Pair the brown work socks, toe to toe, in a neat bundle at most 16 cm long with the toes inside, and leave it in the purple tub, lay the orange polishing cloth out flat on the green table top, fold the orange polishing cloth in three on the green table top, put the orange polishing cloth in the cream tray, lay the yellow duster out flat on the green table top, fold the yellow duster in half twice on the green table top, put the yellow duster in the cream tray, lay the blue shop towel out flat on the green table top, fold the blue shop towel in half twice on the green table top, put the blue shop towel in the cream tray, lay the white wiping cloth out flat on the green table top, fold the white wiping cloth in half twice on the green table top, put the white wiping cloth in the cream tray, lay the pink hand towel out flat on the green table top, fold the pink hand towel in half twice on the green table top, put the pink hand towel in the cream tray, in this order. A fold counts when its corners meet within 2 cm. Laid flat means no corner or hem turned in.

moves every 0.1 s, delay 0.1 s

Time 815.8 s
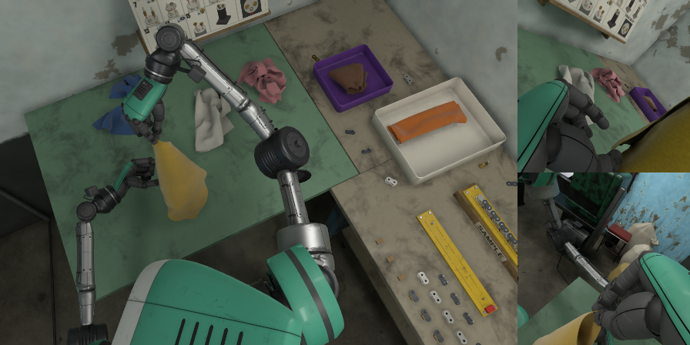C567 R446694352503596471429481432000t511543624i518550625m506545563r490543556l478541551e516697344 L435758359597521511512499401015t515474624i515432625m506457574r490459565l479461560e400762246

L505499501
L505499501
L506500502
L506500502
L505500502
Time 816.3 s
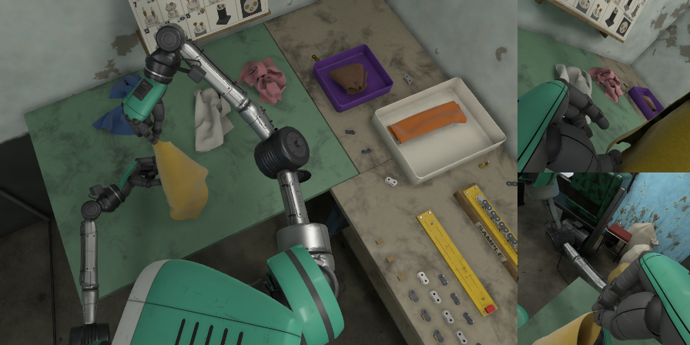C567 R446694352503596471429481432000t511543624i518550625m506545563r490543556l478541551e516697344 L438758360597521511512499401015t515474624i515432625m506457574r490459565l479461560e402762247

L505499502
L506500502
L506500502
L506500502
L505499502
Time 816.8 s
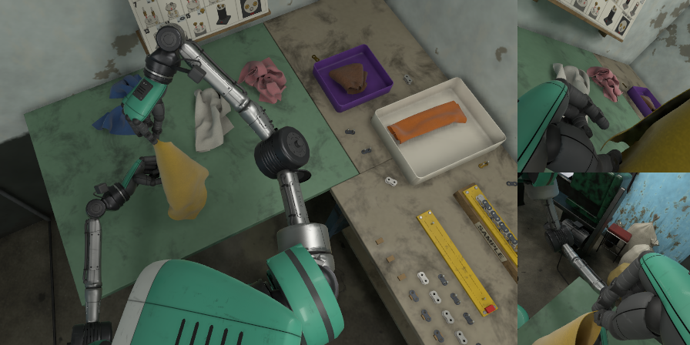C567 R446694352503596471429481432000t511543624i518550625m506545563r490543556l478542551e516697344 L441758361597521511512499401015t515474624i515432625m506457574r490459565l479461560e403762248

L503499502
hold
hold
hold
hold
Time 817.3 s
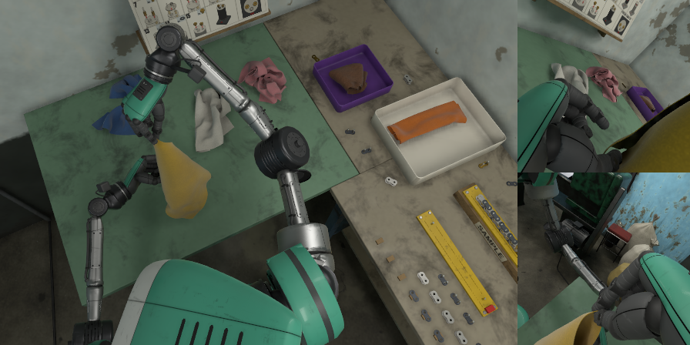C567 R446694352503596471429481432000t511543624i518550625m506545563r490543556l478541551e516697344 L442758362597521511512499401015t515474624i515432625m506457574r490459565l479461560e403762249

hold
hold
hold
hold
hold
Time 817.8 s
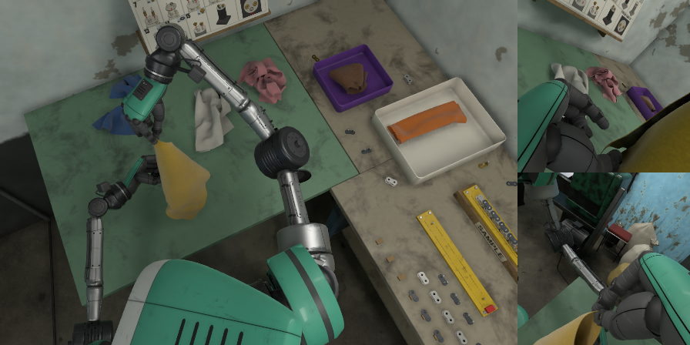C567 R446694352503596471429481432000t511543624i518550625m506545563r490543556l478542551e516697344 L442758361597521511512499401015t515474624i515432625m506457574r490459565l479461560e403762249

hold
hold
hold
hold
hold
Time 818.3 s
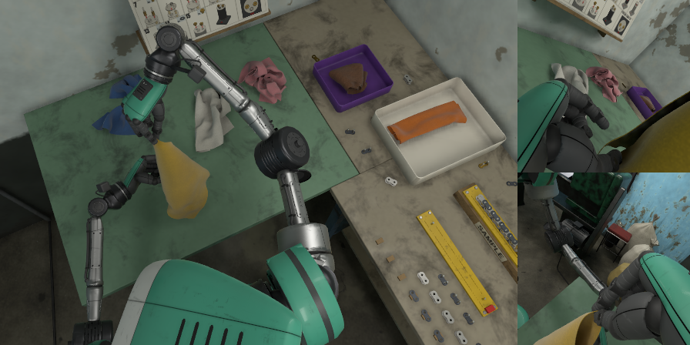C567 R446694352503596471429481432000t511543624i518550625m506545563r490543556l478541551e516697344 L442758361597521511512499401015t515474624i515432625m506457574r490459565l479461560e403762249

hold
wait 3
L501500498t500498500i500502500
L501501497t500495499i500504499m500500499l500499499
L501501497t500498500i500502500m499500500l500499500
L501501498t500496500i500504500m499500500
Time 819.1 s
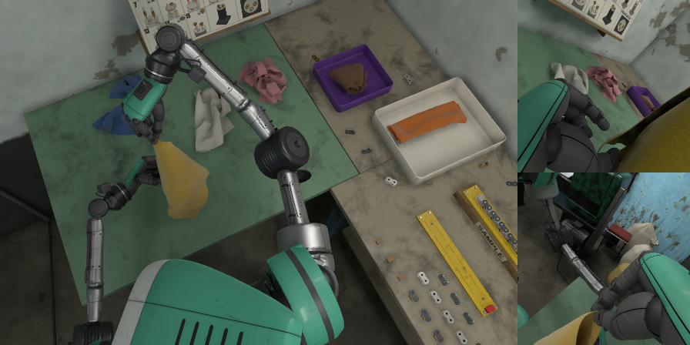C567 R446694352503596471429481432000t511543624i518550625m506545563r490543556l478541551e516697344 L442759361597521511512499401011t515471624i515435625m506457574r490459565l479461559e403763248

Lm500500501l500500501
Lt500497500i500504500
Lt499497500i500504500
Lt499497500i500504500
Lt500497500i501505500
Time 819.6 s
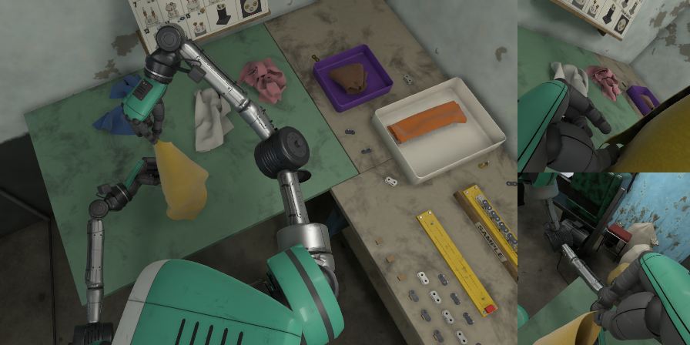C567 R446694352503596471429481432000t511543624i518550625m506545563r490543556l478542551e516697344 L442759360597521511512499401003t515467624i516440625m506457575r490459566l479461560e403763247

L500500499t500496500i500505500
Li500505500
Lt500496500i500505500
Lt500496500i501505499
Lt500496500i501505499
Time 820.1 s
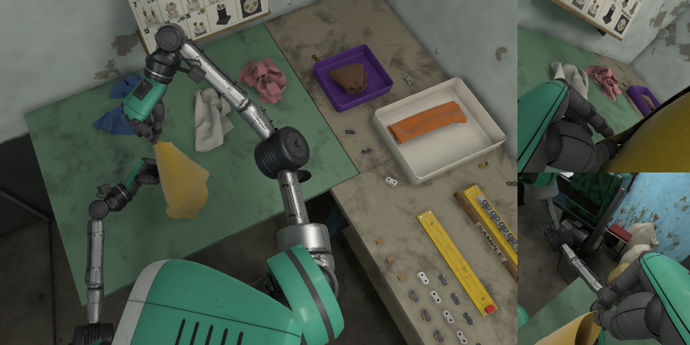C567 R446694352503596471429481432000t511543624i518550625m506545563r490543556l478541551e516697344 L442759360597521511512499401000t515462624i516447626m506457575r490459566l479461560e403763247

Lt500496500i501505499
Lt500495500
Lt500493499i501506498
Lt500494499i500503499
Lt501492497i501508497m500500499l500500499
